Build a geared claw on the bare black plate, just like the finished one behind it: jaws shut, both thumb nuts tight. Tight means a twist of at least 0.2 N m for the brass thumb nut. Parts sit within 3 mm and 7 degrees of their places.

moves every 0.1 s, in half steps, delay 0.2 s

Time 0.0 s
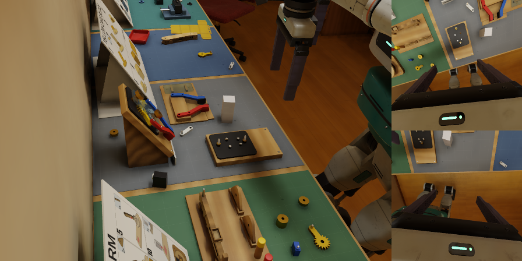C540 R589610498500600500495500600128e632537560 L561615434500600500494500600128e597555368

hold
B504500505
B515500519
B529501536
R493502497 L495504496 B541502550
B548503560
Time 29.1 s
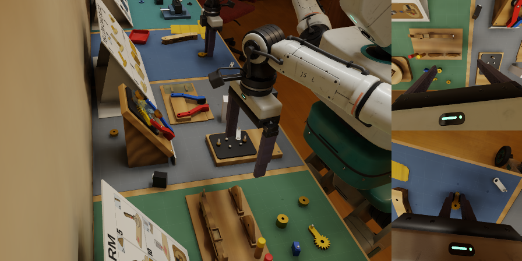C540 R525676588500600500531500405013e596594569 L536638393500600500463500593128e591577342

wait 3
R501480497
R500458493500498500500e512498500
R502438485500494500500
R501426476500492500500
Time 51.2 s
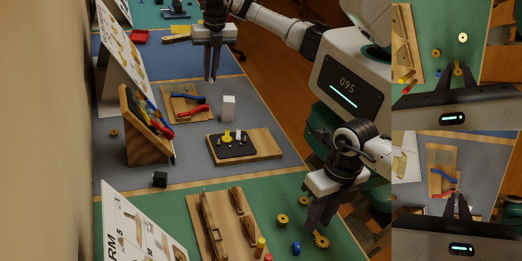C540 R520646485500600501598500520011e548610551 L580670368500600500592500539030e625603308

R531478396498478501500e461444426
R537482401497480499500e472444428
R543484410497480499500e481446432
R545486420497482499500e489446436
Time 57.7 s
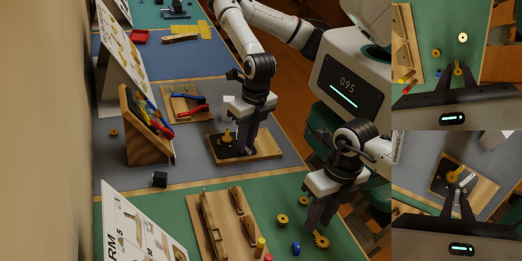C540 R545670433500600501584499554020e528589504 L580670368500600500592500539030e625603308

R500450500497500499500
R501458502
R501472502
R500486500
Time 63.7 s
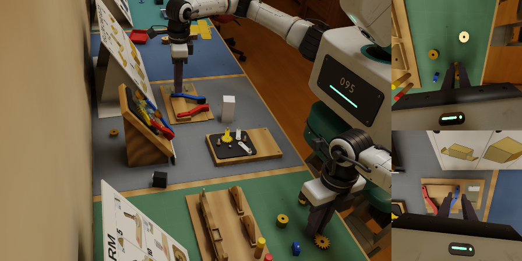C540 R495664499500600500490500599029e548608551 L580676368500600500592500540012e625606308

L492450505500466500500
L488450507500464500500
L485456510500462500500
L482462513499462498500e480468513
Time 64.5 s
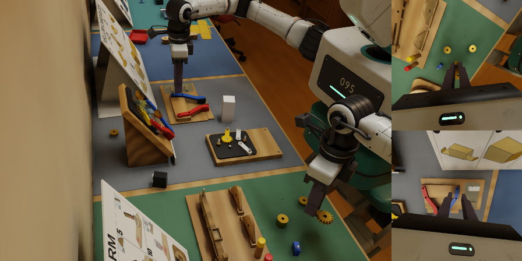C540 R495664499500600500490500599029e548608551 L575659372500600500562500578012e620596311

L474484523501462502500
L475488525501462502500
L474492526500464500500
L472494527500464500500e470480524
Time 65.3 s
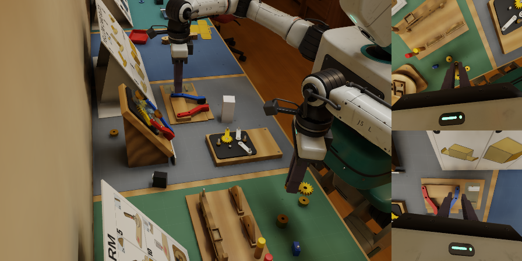C540 R495664499500600500490500599029e548608551 L564653382499600500509500600012e607587321

L478500528501462502500
L479500527501462502500
L482498528500464500500
L482498528500464500500
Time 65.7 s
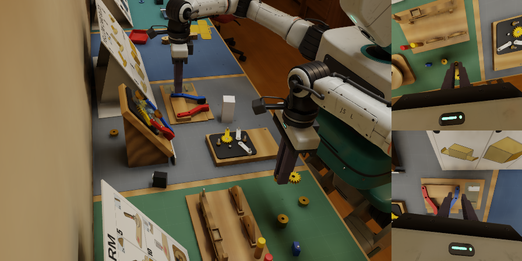C540 R495664499500600500490500599029e548608551 L559652388499600500481500598012e601585326

L482500528501462502500e482484528
L483500529501462502500e483482529
L483500529502464499500e483486529
L483500529502464499500e482490528
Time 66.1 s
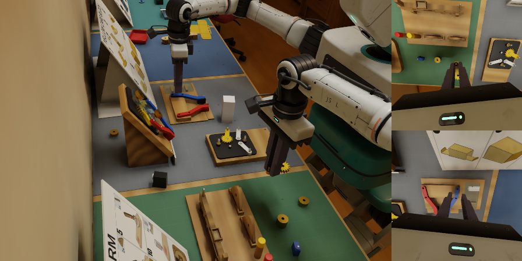C540 R495664499500600500490500599029e548608551 L555652394499600499454500589012e596582332

L483502529501462502500
L484502531501462502500
L486502530500464500500
L486502530500464500500
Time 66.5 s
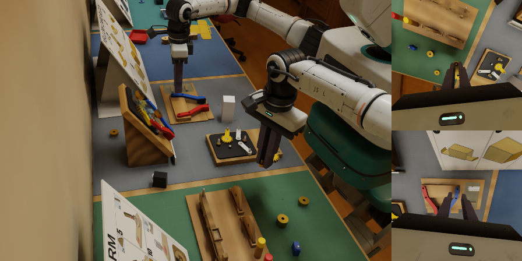C540 R495664499500600500490500599029e548608551 L551652401500600500431500572012e592579339

L487504532501462502500
L486504530501462502500
L487504529500464500500
L487504529500464500500e489488535
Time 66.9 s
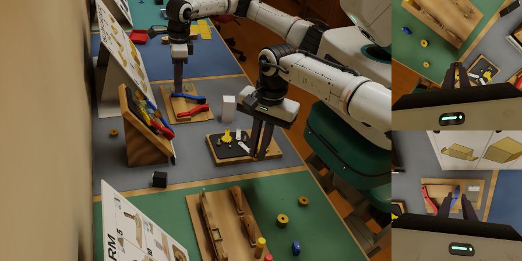C540 R495664499500600500490500599029e548608551 L548653408500600500413500549012e589577345

L487504529500462500500e491486534
L489506528500462500500
L487506529501464502500
L486510527501464502500
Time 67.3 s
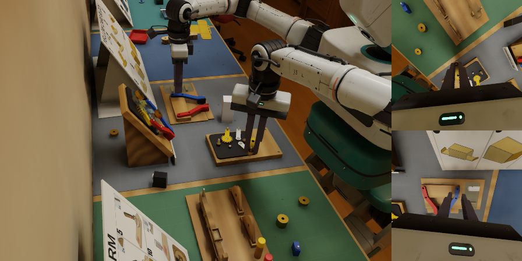C540 R495664499500600500490500599029e548608551 L545654414500600499403500523012e586575353

L490512525500462500500
L490514525500462500500
L489514524501464502500
L490514522501464502500
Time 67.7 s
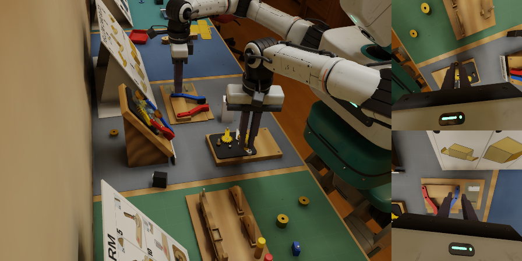C540 R495664499500600500490500599029e548608551 L543656420500600499400500494012e583574359

L492516521501462502500e496494528
L494522520500462500500e504478540
L495530515500466500500e518456562
L495532508501472502500e521456564
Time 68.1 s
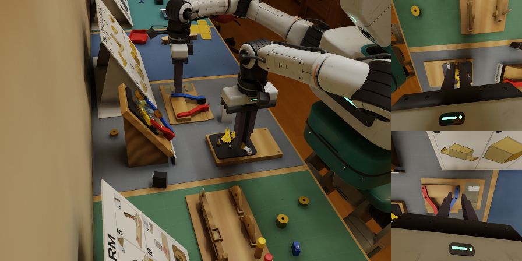C540 R495664499500600500490500599029e548608551 L541659425500600500406500466012e582574365

L495528503501480502500e517472550
L497516499501490502500e508488528
Le503496508
L500500500500500500500
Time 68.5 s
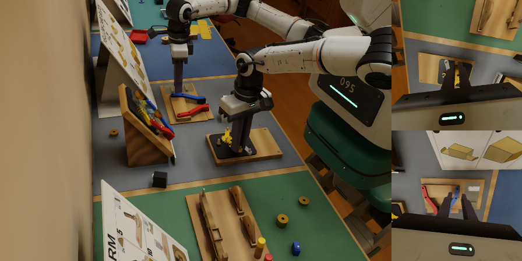C540 R495664499500600500490500599029e548608551 L540666428500600500416500446012e585566377

hold
hold
L501502502
L501506502
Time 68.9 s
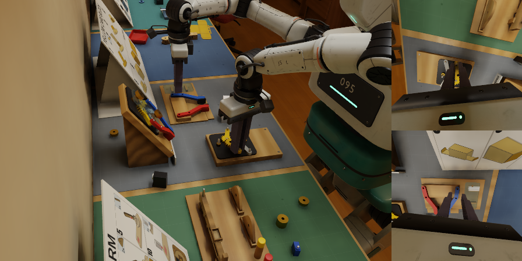C540 R495664499500600500490500599029e548608551 L539666427500600500416499445012e586566378

L500508500
L500506500
L500504500
hold
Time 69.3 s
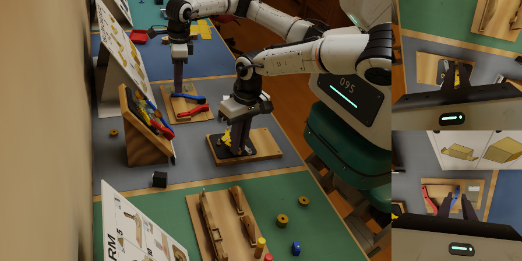C540 R495664499500600500490500599029e548608551 L539668428500600500416499445012e585566379

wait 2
L499500498
L499502498
hold
L500502500
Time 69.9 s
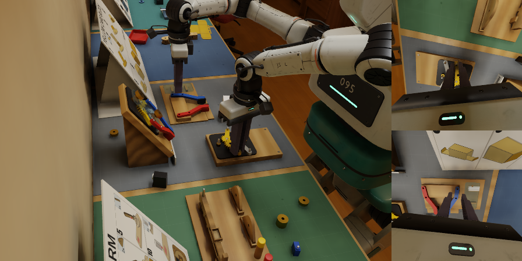C540 R495664499500600500490500599029e548608551 L539668427500600500416499445012e585566379

L500504500
L502506499
L502506499
hold
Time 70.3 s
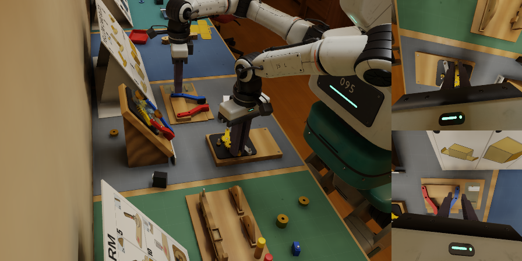C540 R495664499500600500490500599029e548608551 L539669427500600500416499445012e585567379

L500504500
L500504500
L500504500e500498507
L500504500e500498507
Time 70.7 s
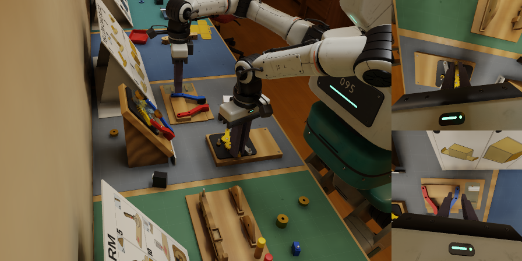C540 R495664499500600500490500599029e548608551 L539670427499600500416499445012e585567378

L502504499e499500503
Le498502501
L500500500
hold
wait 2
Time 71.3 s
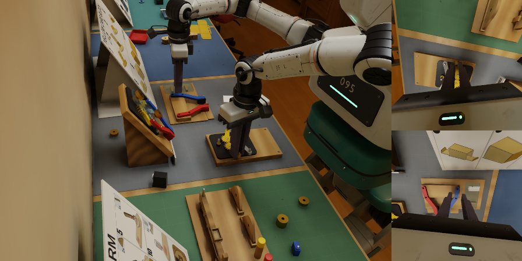C540 R495664499500600500490500599029e548608551 L539670427500600500416499445012e585567379

hold
hold
L500500500500500500514
L500500500500500500509
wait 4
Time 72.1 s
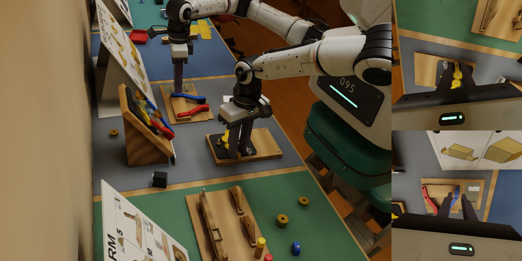C540 R495664499500600500490500599029e548608551 L539670427500600500416499445026e585567379

hold
hold
L500486500
L500470500
L499454498
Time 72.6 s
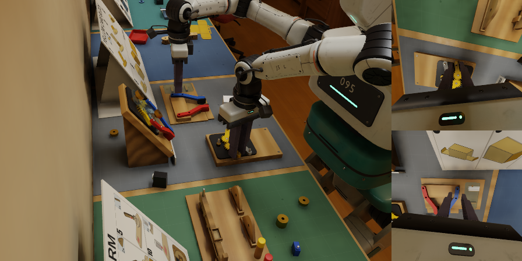C540 R495664499500600500490500599029e548608551 L539670427500600500416499445021e585567379

L499448498501500497500
L500454500
L500468500
L500484500
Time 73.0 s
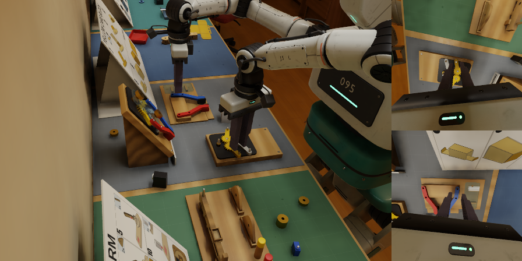C540 R495664499500600500490500599029e548608551 L539661427500600500416500445021e587564377

L500496500
hold
hold
L504496495500508500523e506494499
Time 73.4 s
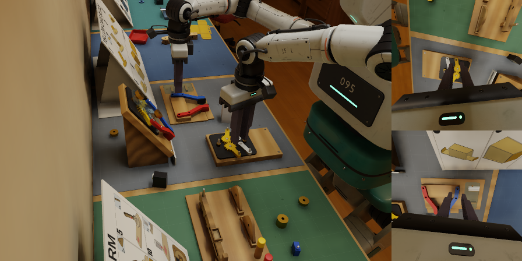C540 R495664499500600500490500599029e548608551 L539657427501600500416500445021e588563377

L509492487500518500500
L513488483500528500500
L515486479500534500500
L517486478500538500500
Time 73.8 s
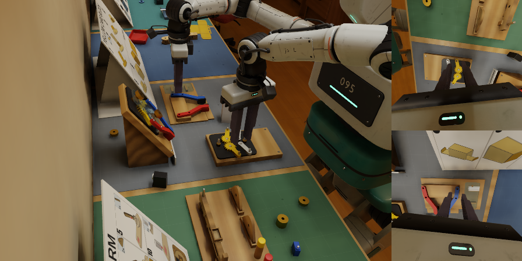C540 R495664499500600500490500599029e548608551 L541656426501600500412500453042e589562376

L518486477500538500500
L517488478500538500500
L517490478500536500500e510496475
L518490479499536498500
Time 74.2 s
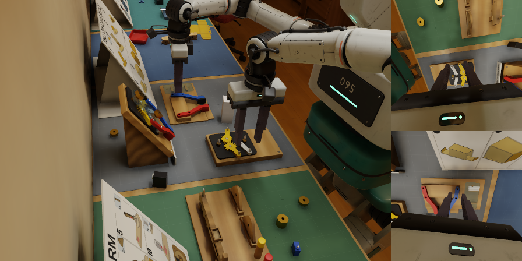C540 R495664499500600500490500599029e548608551 L544653421500600500402500480044e591561368

L518490479499538498500
L518494479500538500500
L518494479500536500500
L518494479499536498500
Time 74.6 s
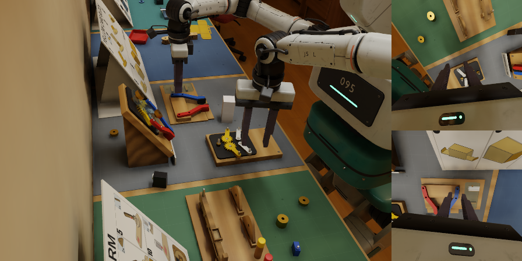C540 R495664499500600500490500599029e548608551 L548650416500600500400500509044e593561362

L518496479499538498500
L517496482500538500500
L517496482500536500500e511502476
L517496482500536500500
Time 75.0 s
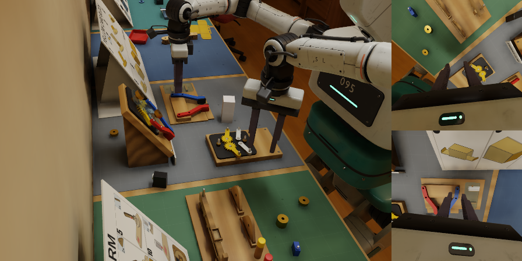C540 R495664499500600500490500599029e548608551 L552649412500600500407500537044e595563354

L517498482500538500500
L519498481499538498500
L519498481499536498500
L519496481500536500500
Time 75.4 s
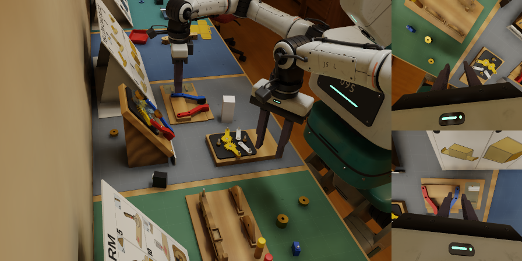C540 R495664499500600500490500599029e548608551 L556649408500600500421500562044e598564348

L518498484500536500500
L517500485500538500500e512506481
L517500485499538498500
L518500484499536498500
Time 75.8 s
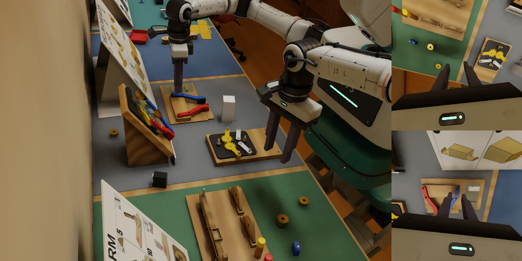C540 R495664499500600500490500599029e548608551 L560648404499600500442500581044e600567342

L518502484500536500500
L517502482500538500500
L518504484500538500500
L517506485500536500500
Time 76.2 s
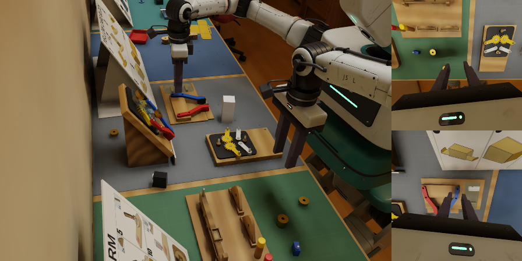C540 R495664499500600500490500599029e548608551 L564648400499600500467500594044e602569338

L517506482500536500500
L520508483499538498500e512510481
L519510486499538498500
L518510487500536500500
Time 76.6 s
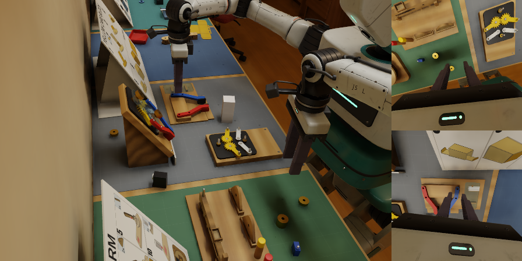C540 R495664499500600500490500599029e548608551 L567650396499600500495500600044e604573332

L518512487500536500500
L520516487500536500500
L520520487500538500500
L519522488500538500500
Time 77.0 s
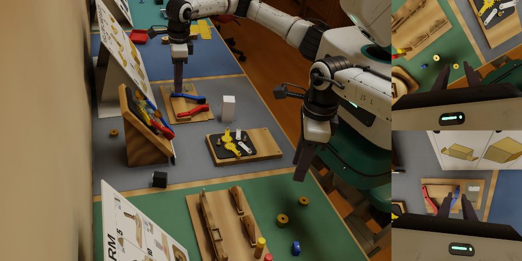C540 R495664499500600500490500599029e548608551 L572652393500600500524500597044e606576328

L520528490500536500500
L521536492498536501500e503518486
L522540493498536501500e501518490
L517538497499528498500e496518490
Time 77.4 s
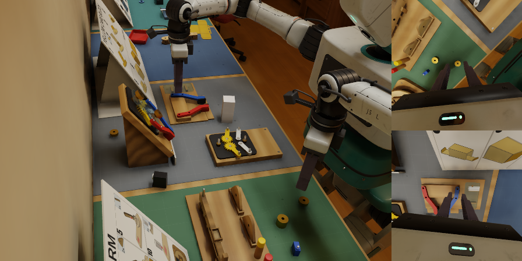C540 R495664499500600500490500599029e548608551 L576658391499600501550500587044e608581324

L511532498501520497500
L506518501500510500500
L503506501
hold
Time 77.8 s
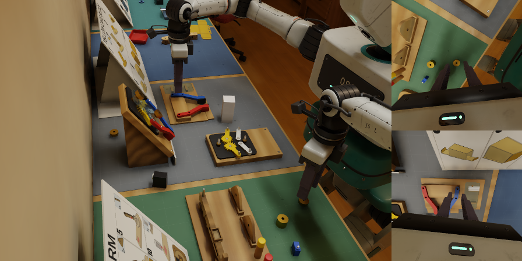C540 R495664499500600500490500599029e548608551 L579665390500600500566500575044e607585322

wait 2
R500504500
R498508501
R498510501
R500510500
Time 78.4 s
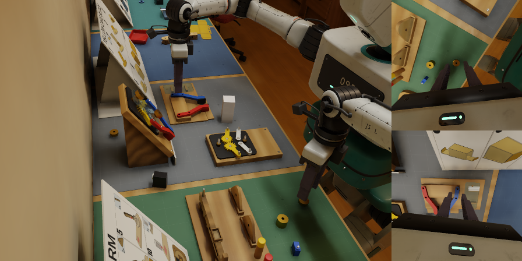C540 R495664499500600500490500599029e548608551 L579666390499600500566500575044e607585322

R502510499
R500512500
R500512500
R500512500
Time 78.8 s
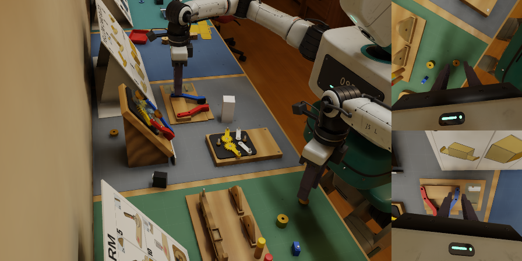C540 R495666499500600500490500599029e548608551 L579666390499600500566500575044e607585322

R500510500
R499510498
R499510498
R500508500
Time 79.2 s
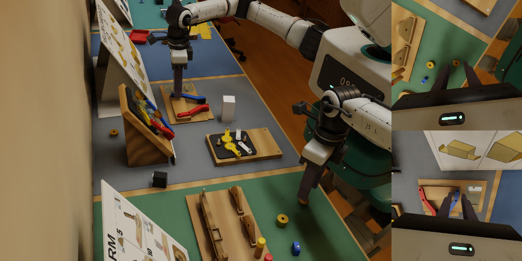C540 R495669499500600500490500599029e548609551 L579666390499600500566500575044e607585322

R500506500
R500504500
hold
hold
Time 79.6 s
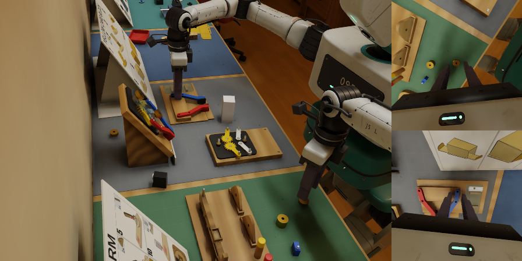C540 R495671499500600500490500599029e548609551 L579666390499600500566500575044e607585322

R500500500500500500470
hold
hold
hold
hold
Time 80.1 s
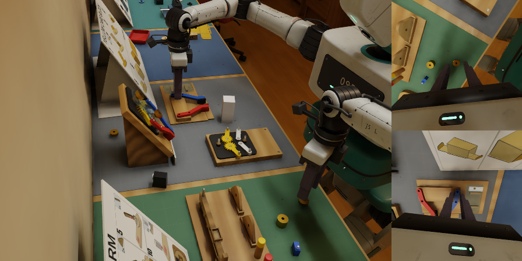C540 R495671499500600500490500599013e548610551 L579666390499600500566500575044e607585322

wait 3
R502482499
R502460496
R505442492
R508434490
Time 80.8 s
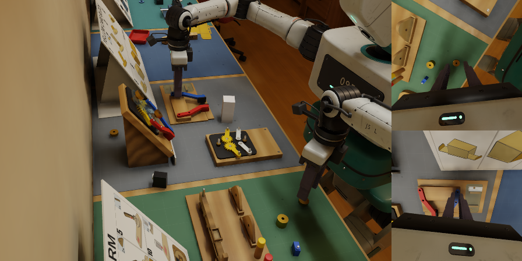C540 R495668499500600500490500599012e548609551 L579666390499600500566500575044e607585322

R515428486
R521428480
R526434474
R531440467e490474485
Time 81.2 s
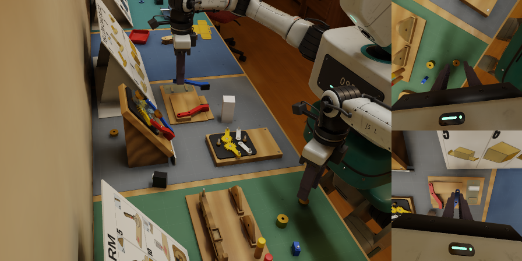C540 R497654496500600500490500599012e547606550 L579666390499600500566500575044e607585322

R538452460e493470485
R544462454e488478481
R545474448e489482483
R546484445e487482480
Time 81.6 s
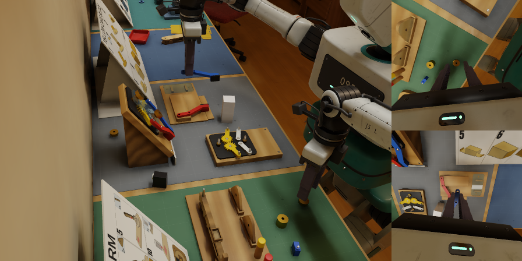C540 R505641488500600501490499599012e545600547 L579666390499600500566500575044e607585322

R551488445
R553492446
R553496446
R553500446
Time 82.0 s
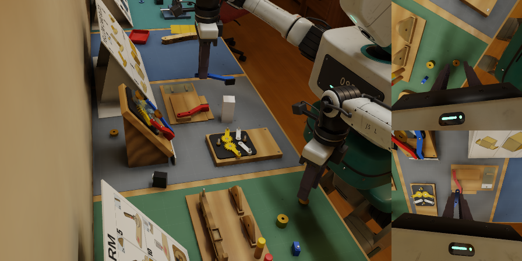C540 R515638476500600501490499599012e543597542 L579666390499600500566500575044e607585322

R552502444
R552504444
R552508447e485480465
R551512449e488480465
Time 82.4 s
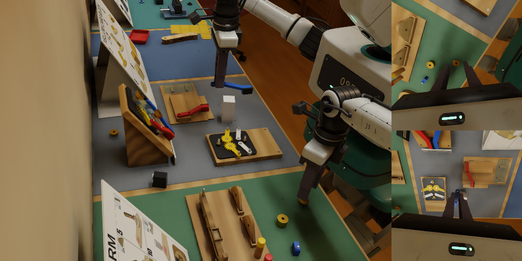C540 R527638464500600501490499599012e539593536 L579666390499600500566500575044e607585322

R545526455e487488468
R534542464
R519558481
R506570494
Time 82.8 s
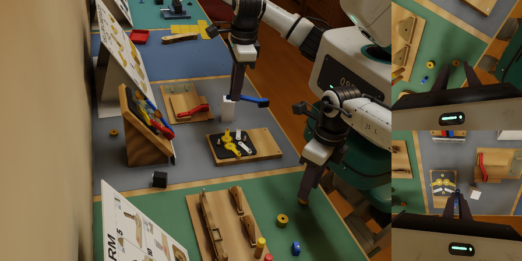C540 R537642453500600501490499599012e536589528 L579666390499600500566500575044e607585322

R499576498
R499572498
R500556500
R499536498e498510501
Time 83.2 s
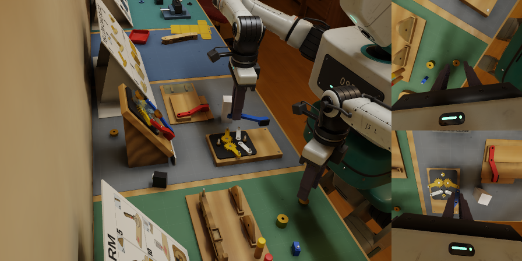C540 R539658452501600501490499599012e533595526 L579666390499600500566500575044e607585322

R500518500
hold
hold
hold
